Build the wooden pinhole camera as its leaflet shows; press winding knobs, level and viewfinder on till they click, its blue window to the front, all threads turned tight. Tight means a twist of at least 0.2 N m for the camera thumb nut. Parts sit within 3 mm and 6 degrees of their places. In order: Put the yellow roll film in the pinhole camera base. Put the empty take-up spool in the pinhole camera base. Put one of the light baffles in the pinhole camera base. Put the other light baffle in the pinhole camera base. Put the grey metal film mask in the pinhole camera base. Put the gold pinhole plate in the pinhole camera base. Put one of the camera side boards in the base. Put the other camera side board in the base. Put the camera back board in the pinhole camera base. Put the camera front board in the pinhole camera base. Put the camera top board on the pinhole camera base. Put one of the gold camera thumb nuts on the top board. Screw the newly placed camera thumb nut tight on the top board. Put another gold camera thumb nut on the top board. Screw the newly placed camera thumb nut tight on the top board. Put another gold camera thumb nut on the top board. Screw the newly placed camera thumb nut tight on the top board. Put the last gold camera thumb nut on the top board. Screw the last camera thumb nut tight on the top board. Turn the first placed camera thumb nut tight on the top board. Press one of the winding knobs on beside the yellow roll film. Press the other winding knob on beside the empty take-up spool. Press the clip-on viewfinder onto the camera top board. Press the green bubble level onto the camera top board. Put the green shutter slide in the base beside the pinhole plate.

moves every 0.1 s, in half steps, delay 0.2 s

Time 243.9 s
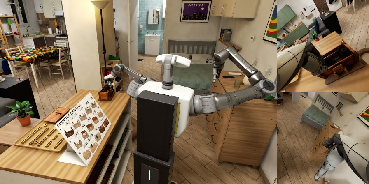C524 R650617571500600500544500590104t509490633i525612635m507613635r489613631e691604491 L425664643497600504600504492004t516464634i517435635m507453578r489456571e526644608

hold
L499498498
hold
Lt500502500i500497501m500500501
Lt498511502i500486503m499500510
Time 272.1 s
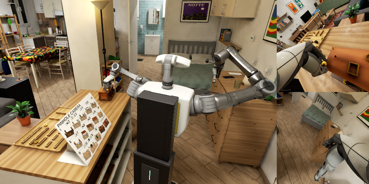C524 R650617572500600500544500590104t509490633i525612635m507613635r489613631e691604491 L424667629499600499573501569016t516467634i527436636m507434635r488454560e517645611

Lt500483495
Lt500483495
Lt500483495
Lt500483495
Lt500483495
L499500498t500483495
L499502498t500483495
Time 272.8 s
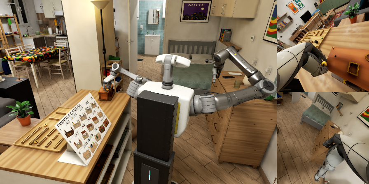C524 R650617572500600500544500590104t509490633i525612635m507613635r489613631e691604491 L424667629499600499573501569016t516467634i527436636m507434635r488454560e517645611

L500504497t500483495
L500506497t500483495
L500506497t500483495
L499504498t500483495
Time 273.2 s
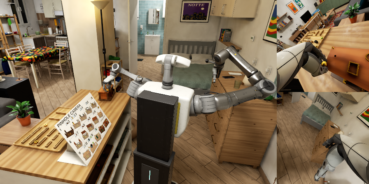C524 R650617572500600500544500590104t509490633i525612635m507613635r489613631e691604491 L424668629499600499573501569016t516467634i527436636m507434635r488454560e517645611

Lt500483495i497510496
Lt500483495
Lt500483495
Lt500484495m500507497
L502502499502504499500t500485495i498509497
L502500499502510499500t500485495
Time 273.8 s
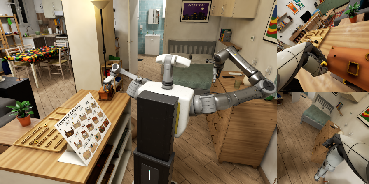C524 R650617571500600500544500590104t509490633i525612635m507613635r489613631e691604491 L424669629499600499573501569016t516467634i526436635m507434635r488454560e517646611

L502500499500520500500t500486496
L502498499500530500500t500487496i499509497m500506497
L502498499500552500500t500487496
L502498499500574500500t500487497e546500485
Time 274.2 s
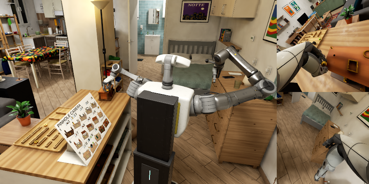C524 R650617571500600500544500590104t509490633i525612635m507613635r489613631e691605491 L424669629500600500579501561016t516467634i526435636m507434635r488454560e518646610

L502498499500588500500t500487497m499507498
L502498499500592500500t500487497i498508498
L500500497501592502500t500488497
L500500497501590502500t500488496
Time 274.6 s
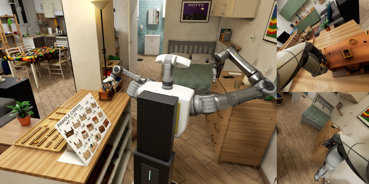C524 R650617571500600500544500590104t509490633i525612635m507613635r489613631e691604491 L424669629500600500599500514016t516467634i527435636m507434635r488454560e525646608

L499500496500590500500t500488497i498509497
L499500496500592500500t500488497
L499500496500592500500t499488497
L499498496502592499500t499488497
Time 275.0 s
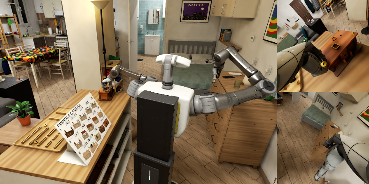C524 R650617571500600500544500590104t509490633i525612635m507613635r489613631e691604491 L424669629500600499588500453016t516467634i526435636m506434636r488454560e527640609

L497498495502592499500t499488497
L497500495502590499500t499488496
L498498494502562499500t499488496
L498498494500528497500t499488496
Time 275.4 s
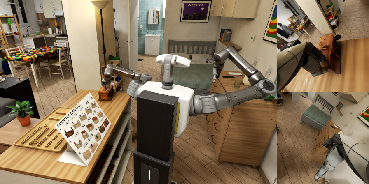C524 R650617572500600500544500590104t509490633i525612635m507613635r489613631e691605491 L424669629499600500542500409016t516467634i526435636m506434635r488454560e514636614

Lt499488497
Lt499488497
Lt499489497i498507497m500505498
L498500494500498500500t500496499i499503499m500502499
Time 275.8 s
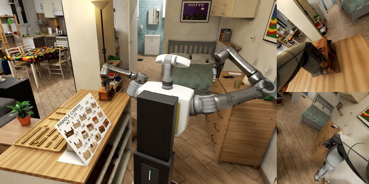C524 R650617572500600500544500590104t509490633i525612635m507613635r489613631e691605491 L424669629500600500523500403016t516467634i526435636m506434635r488454560e506635615

L499500496500496500500t500501500i501500500m500499500
L499500496500488500500i501500500
L499500496500478500500t500501500i500499500
L500500497500450500500t500501500m500499500
L502498499500420500500t500503500i499498500m500498500
